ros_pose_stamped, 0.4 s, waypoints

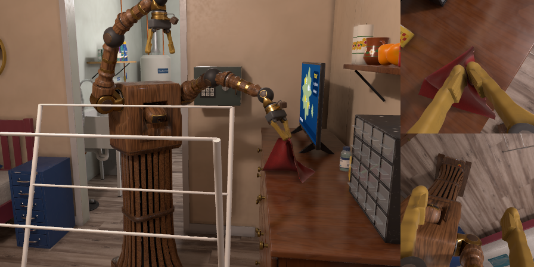R 413 -125 1461, 0 0 -100, 0 -100 0, 100. L 754 280 1100, 61 0 -79, 0 -100 0, 2. Camera 1733 -894 1427, -79 58 -20, 59 80 -1
right_pose: {position: {x: 0.4133, y: -0.1248, z: 1.4607}, orientation: {x: 1.000, y: 0.000, z: -0.001, w: 0.001}}
right_gripper: {position: 0.1000}
left_pose: {position: {x: 0.7537, y: 0.2804, z: 1.0998}, orientation: {x: 0.946, y: -0.002, z: 0.324, w: 0.001}}
left_gripper: {position: 0.0016}

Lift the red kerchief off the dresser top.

right_pose: {position: {x: 0.4134, y: -0.1251, z: 1.5432}, orientation: {x: 1.000, y: 0.000, z: -0.001, w: 0.001}}
left_pose: {position: {x: 0.7537, y: 0.2802, z: 1.1818}, orientation: {x: 0.947, y: -0.003, z: 0.321, w: 0.000}}
left_gripper: {position: 0.0000}
